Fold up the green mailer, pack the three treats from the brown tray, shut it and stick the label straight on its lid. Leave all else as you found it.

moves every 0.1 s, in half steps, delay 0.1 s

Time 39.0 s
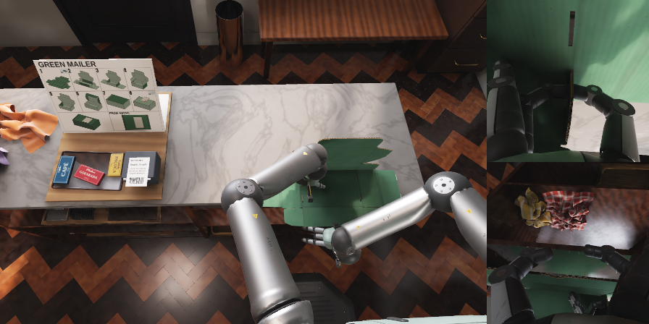C567 R583779301507590543401513491039t500471629i523602629m500528631r477598634e624667303 L557766346501599516400501500000t500512628i523415643m500496630r477415643e502664297

Rr500503497 L496520488486496520500
R502496501r500503497 L497522489
R505468487r500504496
R512436477499500502500
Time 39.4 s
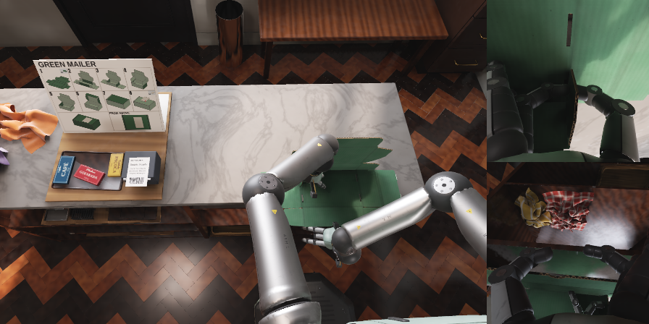C567 R584778301508590543401513491039t500471629i523602629m500528631r477599633e625666303 L557766346493600506400493498000t500512628i523410640m500496630r477414642e512663300

R535432496488482504500r500505495e561424534 Li500502501m500525480r500498498
R559442522476458509500e639392541
R570444535469448512500r500504496
R573440537467444513500 Li500505503
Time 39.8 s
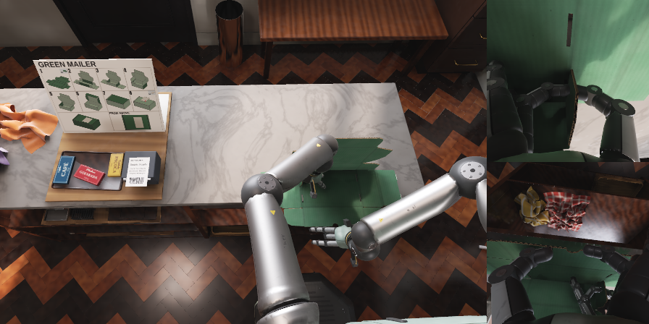C567 R590766300499593536404508475039t500471629i523602629m500528631r477599632e639652309 L557766346493600507400493498000t500512628i523411639m500496630r477414642e512663300

R572436536468440514500
R573452553483440517500
R581474579502444520500r500504496
R590486596514446523500e641518424
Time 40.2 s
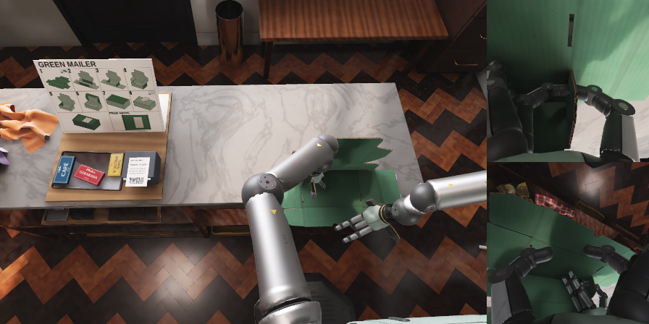C567 R606754309479597512423491437039t500471629i523602629m500528631r477598633e677634304 L557766346493600507400493498000t500512628i523411640m500496630r477415642e511663300

R592486599519444523500e631544413 Le534510502
R594484596519444523500r500504496e595548424
R590484596519446523500e553534450
R565486571516460516500e523520477
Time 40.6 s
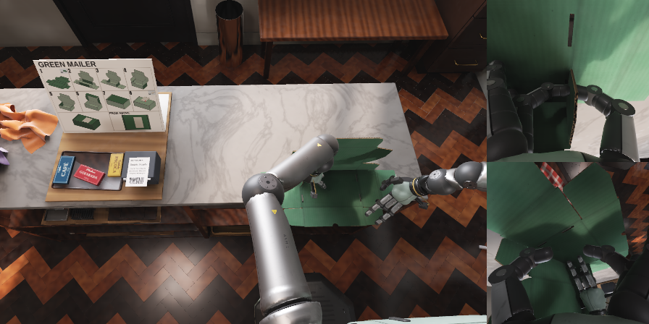C567 R625751330458590510457490410039t500471629i523602629m500528631r477598633e703640287 L557766346493600507400493498000t500512628i523411640m500496630r477415642e511663300

R526494530r500504496e504508498
R501500503502496501500r500506494
hold
R498498499
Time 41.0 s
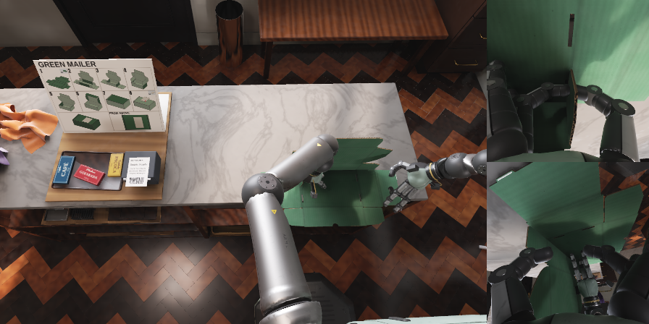C567 R634749339450586508474494404039t500471629i523602629m500528631r477598633e706642284 L557766346493600507400493498000t500512628i523412640m500496630r477415642e511663300

R505508519498502503500r500504496
R514520550497506510500
R518528571495508513500r500504496
R519532577493508515500r500504496
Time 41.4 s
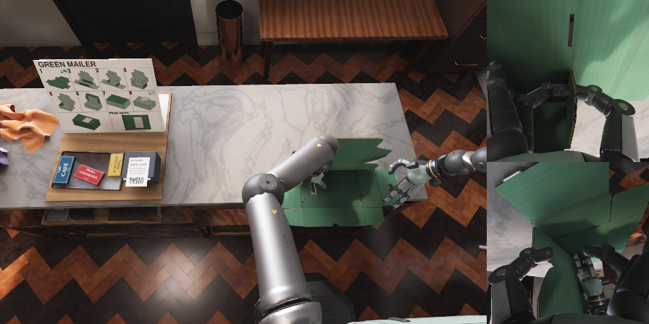C567 R635751345447585508473492404039t500471629i523602629m500528631r477599632e704644285 L557766346493600507400493498000t500512628i523411640m500496630r477415642e511663300

R495534560496506511500r500504496
R460538532
R436530506
R431514487501502498500r500504496
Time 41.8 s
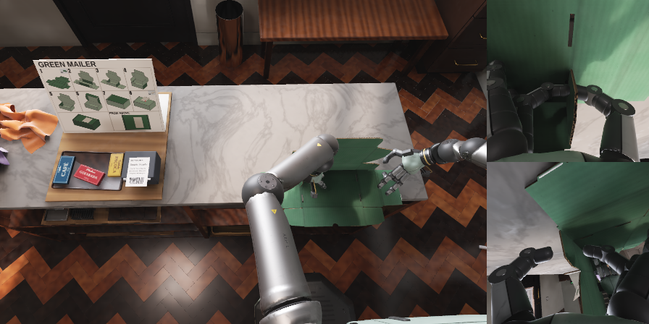C567 R634759357441580507470486406039t500471629i523602629m500528631r477598633e694653292 L557766346493600506400493498000t500512628i523411640m500496630r477415642e511663300

R448504466497510498500 L495522490497500512500
R470498452489522498500e521494485
R478496447485534498500r500504496
R469496451485542498500
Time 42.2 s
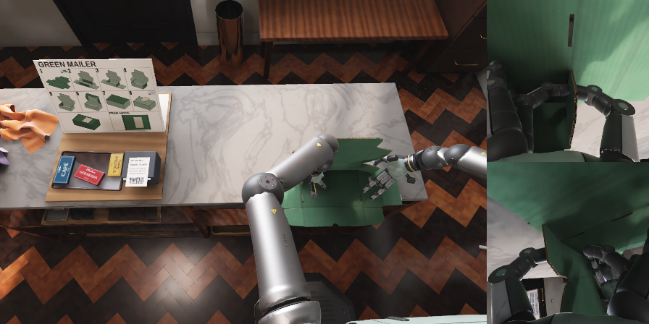C567 R623761351442581509462483409040t500471629i523602629m500528631r477598633e695654292 L557766346493600506400493498000t500512628i523411640m500496630r477415642e512663300

R454498461486544496500
R442498472489544496500
R434498486491542495500r500506494
R433498499493540496500t500501499
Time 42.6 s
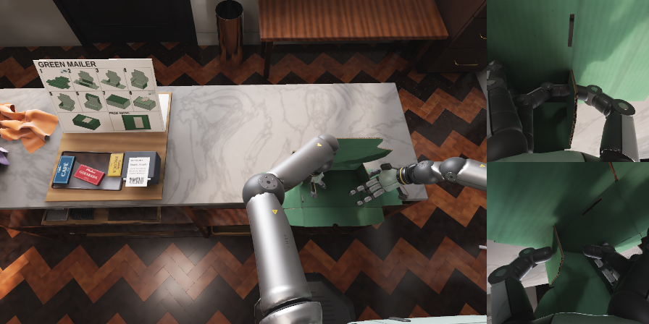C567 R614761343449584518435476428040t500470629i523602629m500528631r477598633e697656289 L557766346493600506400493498000t500512628i523411640m500496630r477415642e511663300

R440498511494532494500
R449500516496524495500r500504496e450504533
R458500519498514496500e456502527
R472500520
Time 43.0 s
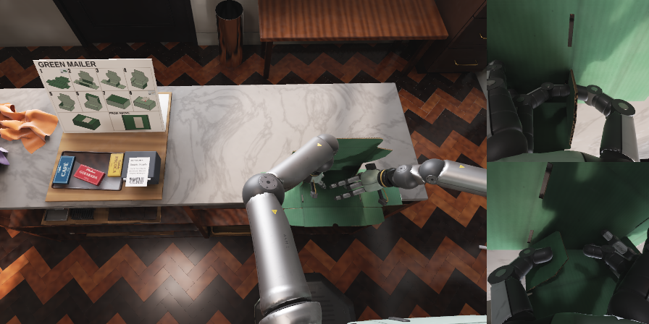C567 R601761345458587526418475448040t500471629i523602629m500528631r477599632e689659295 L557766346493600506400493498000t500512628i523411640m500496630r477415642e512663300

R483498513500502500500
hold
R499500502r500505495
R500500500r500506494
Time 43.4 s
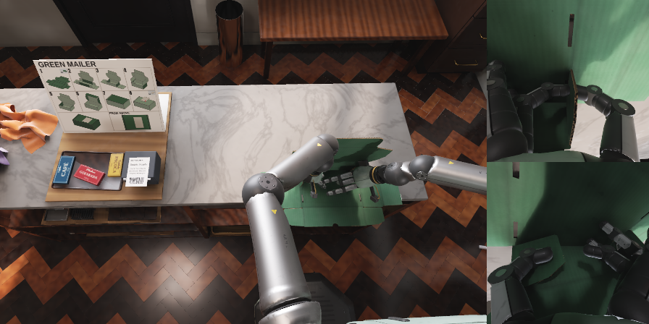C567 R597761348459587527416476451039t500471628i523602629m500528631r477598633e684660297 L557766346493600506400493498000t500512628i523411640m500496630r477415642e512663300

R516488484500486496500r500507494
R542468457502466492500t500500501
R558448439510448483500r500504496
R556434431520434470500r500501499
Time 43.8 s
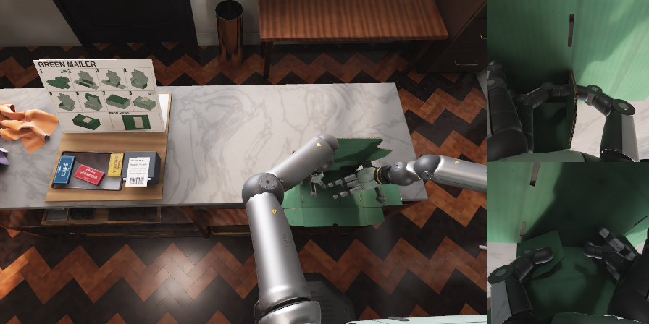C567 R601758344458588523422479441039t500471628i523602629m500528631r477602630e689656295 L557766346493600506400493498000t500512628i523411640m500496630r477415642e512663300

R537446450519448472500e521438496
R516474477509474485500r500502498
Rr500502498
hold
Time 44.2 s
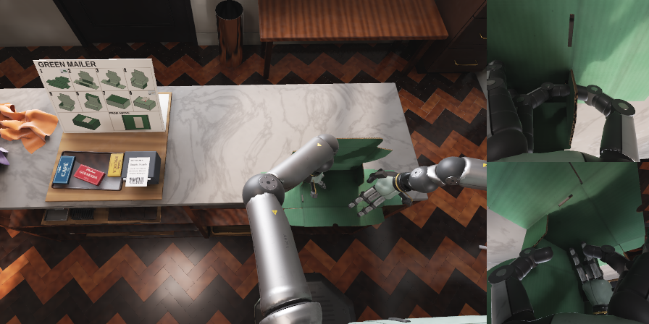C567 R610747333466592520446498416039t500471629i523602629m500528631r477601630e695645293 L557766346493600506400493498000t500512628i523411640m500496630r477415642e512663300

hold
hold
hold
R496498500
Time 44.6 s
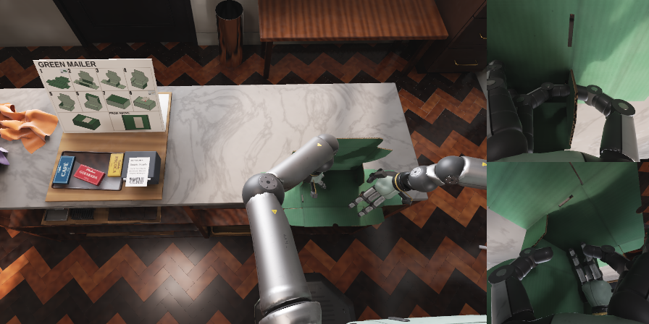C567 R610748333466592520446498416039t500471629i523602629m500528631r477601631e695645293 L557766346493600506400493498000t500512628i523411640m500496630r477415642e512663300

hold
R497500501
hold
hold
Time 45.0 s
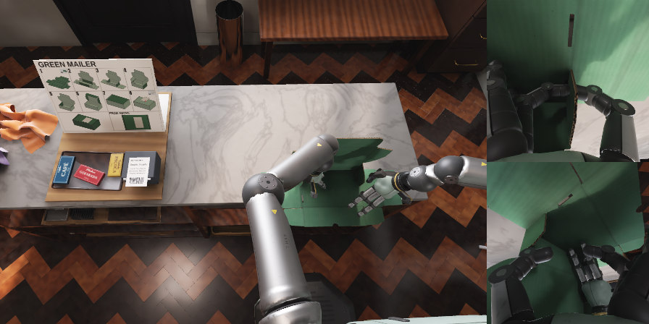C567 R609748334466592520446498416039t500471629i523602629m500528631r477601631e694645294 L557766346493600506400493498000t500512628i523411640m500496630r477415642e512663300

R477498453522476487500
R455498408543452472500
R446504391550444467500e443510536
R447512394548446470500e422522540
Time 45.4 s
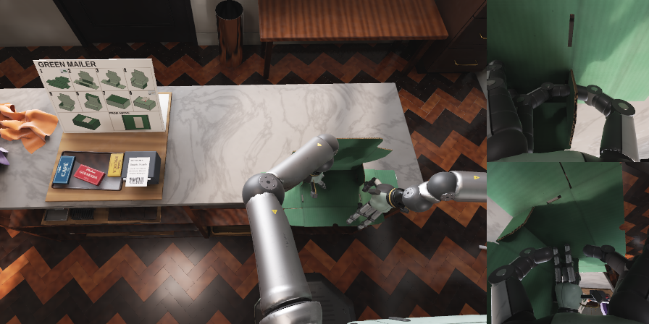C567 R604747321472591531468522408039t500471629i523602629m500528631r477601631e692645296 L557766346493600506400493498000t500512628i523411640m500496630r477415642e511663300

R457532423532468482500
R469552454517492494500
R478564466509502501500
R482564471508502502500
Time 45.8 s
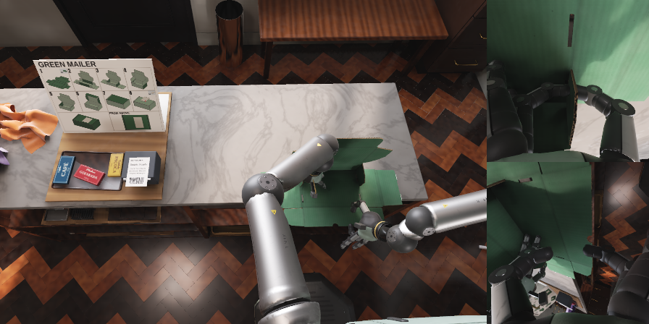C567 R595756307475586545489544411039t500471629i523602629m500528631r477601631e678654302 L557766346493600506400493498000t500512628i523411640m500496630r477415642e512663300

R488566488e487548490
R496568507e502550480
R499542518e510534483
R501510522e513512489
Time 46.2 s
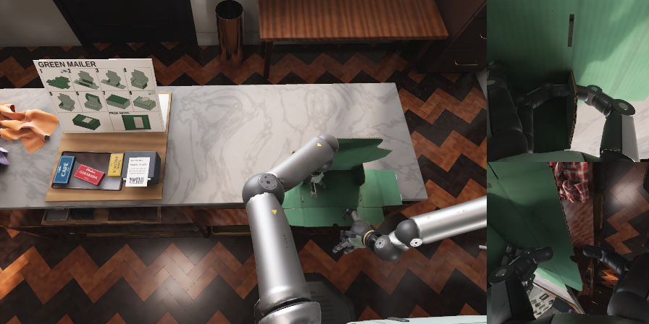C567 R593770305475584548488546412039t500471629i523602629m500528631r477601631e675666299 L557766346493600506400493498000t500512628i523411640m500496630r477415642e512663300

R501488522e515496495
R500476519500500500500
R499466518
R499462521m500499499
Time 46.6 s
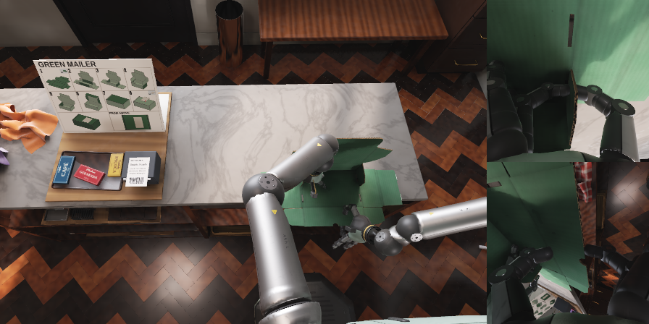C567 R593767309475584548489546412042t500471629i523602629m500530632r477601631e677667298 L557766346493600506400493498000t500512628i523411640m500496630r477415642e512663300

R501464526
R499466532m500493498
R495466539494500499500m500490498
R495468544485496498500m500488497
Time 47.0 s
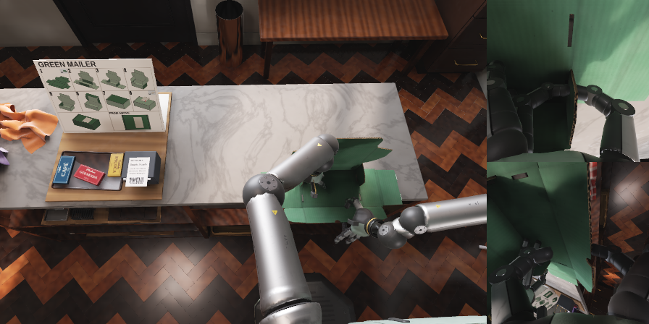C567 R593760314475585547489546412047t500471629i523602629m500535632r477601631e680663298 L557766346493600506400493498000t500512628i523411640m500496630r477415642e512663300

R497474552467492497500m500487497
R499482560452488495500m500495499r500502498
R499492564444486492500t500504498i500498502m500493498r500501499
R498504562443486494500t500509496i500496503m500486495r500498502e436476529
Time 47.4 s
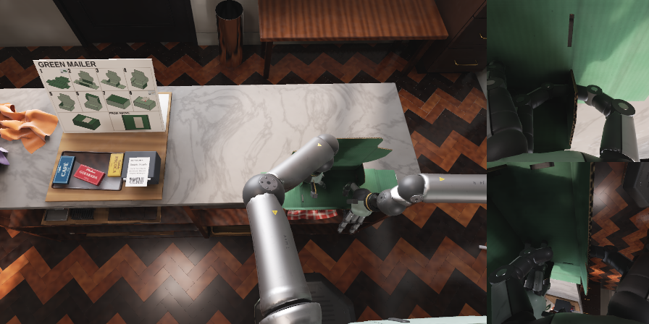C567 R592756324475595521497521402043t500471629i523602629m500532631r477601631e678656301 L557766346493600506400493498000t500512628i523411640m500496630r477415642e512663300

R497516556447488499500t500514494i500494505m500477491r500495504e424494526
R496524549453490500500t500513494i500494505m500476490r500492506
R498528538468494499500t500509496i500494505r500492506
R500526531479496499500t500505499i500494505m500489496r500493505
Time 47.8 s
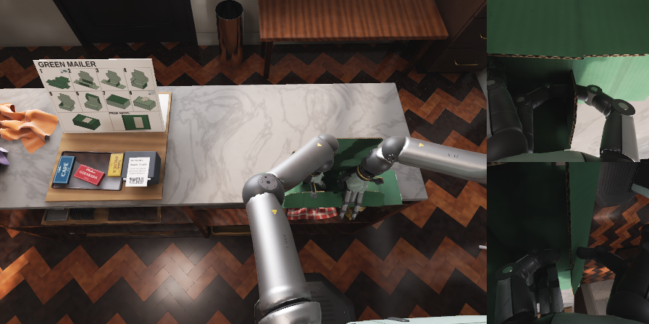C567 R592761334476596483506484402015t500483624i523597634m500515625r477594636e663654307 L557766346493600506400493498000t500512628i523411640m500496630r477414642e512663300

R502516520490498501500t500492506i500507495m500508507r500509492
R503510514m500508508r500509493
Rm500508508r500510492
Rm500506508r500505495
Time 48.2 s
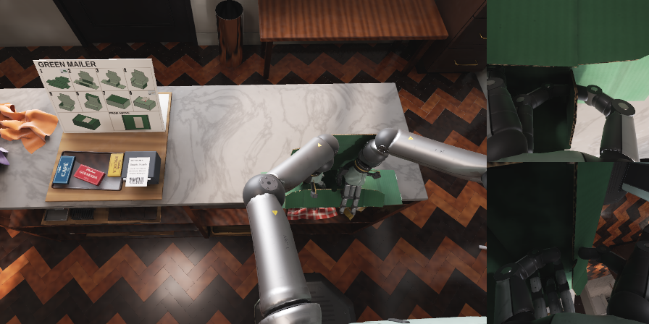C567 R591762337476594476508477403024t500479628i523600631m500521626r477599632e654656308 L557766346493600506400493498000t500512628i523411640m500496630r477414642e512663300

Rm500505508
Rt500499500m500504509
hold
Ri500502498m500504509r500500501
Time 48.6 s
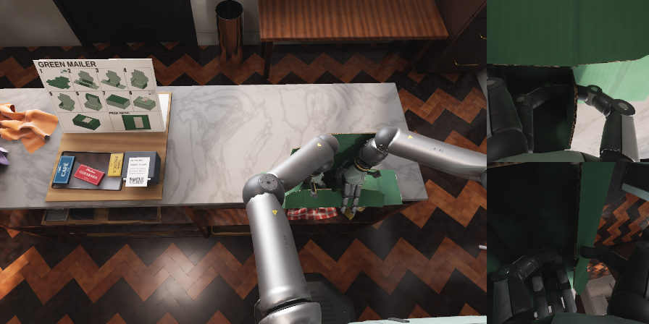C567 R592761337476594476508477403029t500476629i523601631m500523628r477602629e654656308 L557766346493600506400493498000t500512628i523411640m500496630r477414642e512663300

hold
Rr500500501
Ri500503497m500504508
R502514492503500499500t500498500m500507508
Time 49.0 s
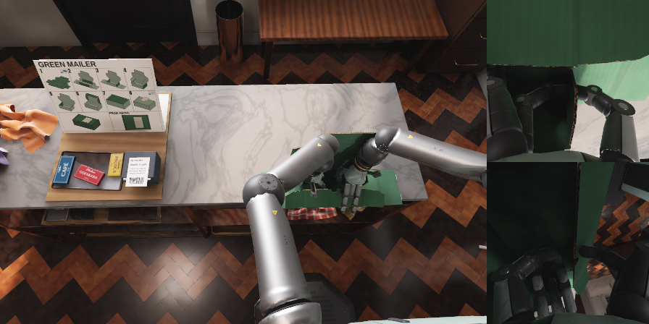C567 R592761337476594476508477403028t500476629i523600631m500522629r477602629e654656308 L557766346493600506400493498000t500512628i523411640m500496630r477414642e512663300

R502494480515504498500
R506470466529506499500m500509508r500501499
R522448455529508501500t500496500m500515507
R537436457527508502500t500496500m500509501
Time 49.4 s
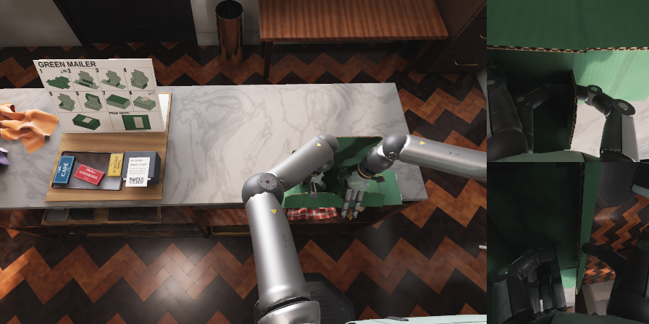C567 R593757333477597489505490401037t500475629i523601631m500529637r477601630e663653307 L557766346493600506400493498000t500512628i523411640m500496630r477414642e512663300

R529456471518504501500m500505498
Rm500499496
Rm500494494
R497500501m500493495r500502498
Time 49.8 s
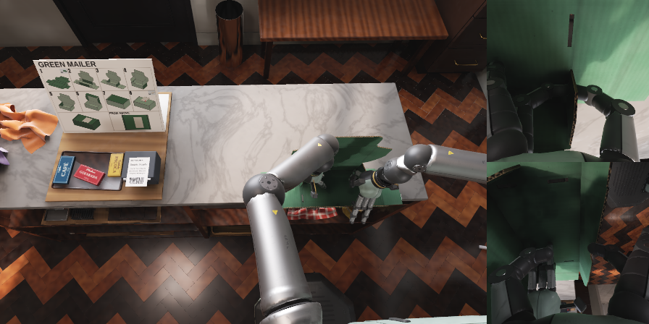C567 R598749328476597500502501400045t500471629i523601631m500534635r477601630e677649303 L557766346493600506400493498000t500512628i523411640m500496630r477414642e512663300

hold
hold
R528494473t500499500
R558488446t500495500m500503500
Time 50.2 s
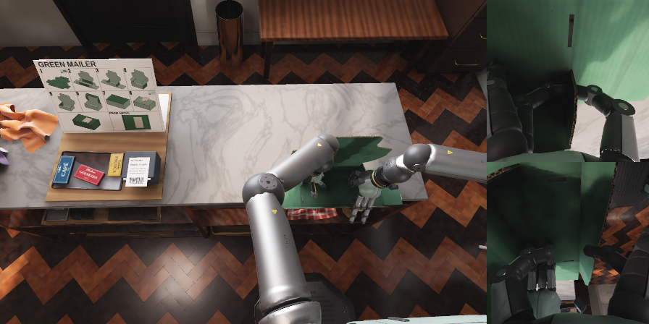C567 R598749328476597500502500400040t500471629i523601631m500528631r477601631e677649303 L557766346493600506400493498000t500512628i523411640m500496630r477414642e512663300

R574488439t500492504m500507504e574484463
R578490440t500491507m500509507
R575490440
R572490438m500504504
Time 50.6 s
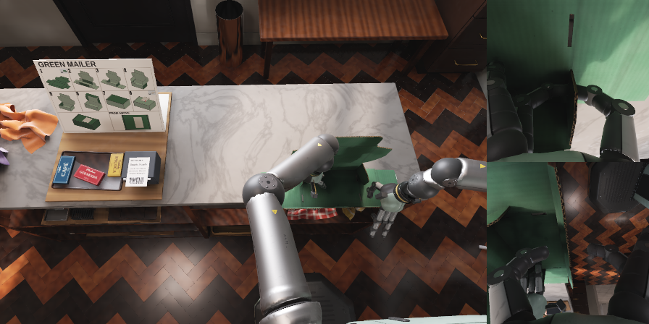C567 R614747315476597500502501400054t500464633i523601631m500535636r477601631e693646295 L557766346493600506400493498000t500512628i523411640m500496630r477414642e512663300

R571490440
R567496447
R544526470
R513560494
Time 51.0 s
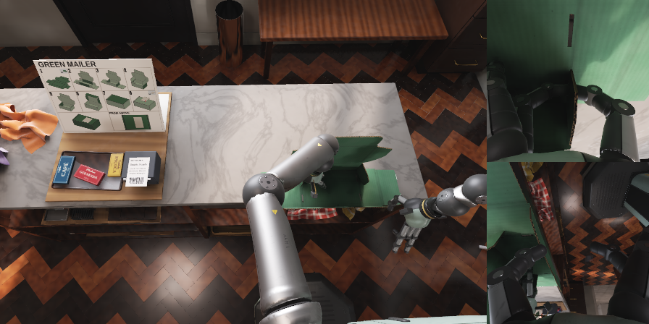C567 R629746303475597500502501400059t500461637i523601631m500538638r477601631e708644281 L557766346493600506400493498000t500512628i523411640m500496630r477414642e512663300

R497572505t500499500
R494568506t500499500e478530517
R493542515
R490522529t500499501
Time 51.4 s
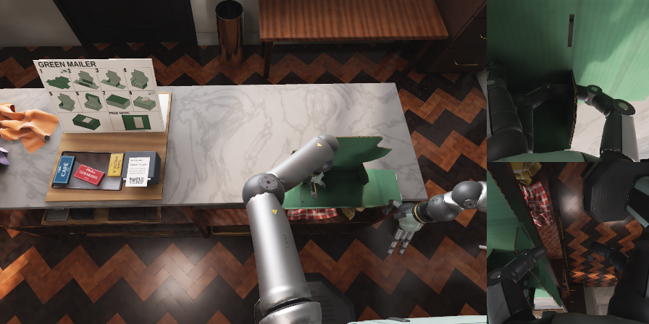C567 R629760303476597500502501400059t500461636i523601631m500538638r477601631e707651281 L557766346493600506400493498000t500512628i523411640m500496630r477414642e512663300

R488498544
R487488553
R479484555
R468486549
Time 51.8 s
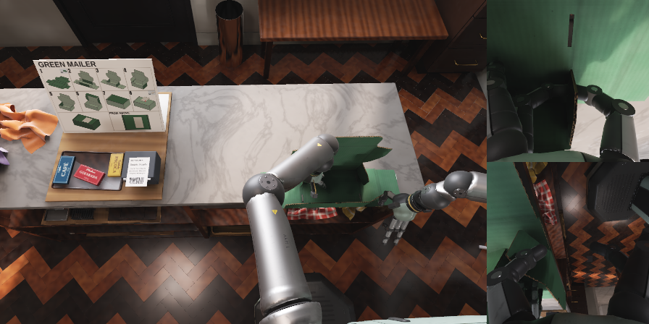C567 R627760314476597500502500400059t500461637i523601631m500538638r477601631e703651286 L557766346493600506400493498000t500512628i523411640m500496630r477414642e512663300

R457490540t500499500
R449494527
R441498509
R436502494e451506531
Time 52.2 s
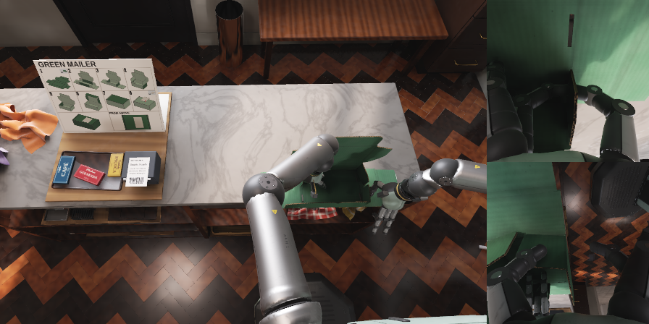C567 R617758321476597500502500400059t500461637i523601631m500538638r477601631e694652293 L557766346493600506400493498000t500512628i523411640m500496630r477414642e512663300

R439506477
R447508468t500499500
R469508477
R489502491
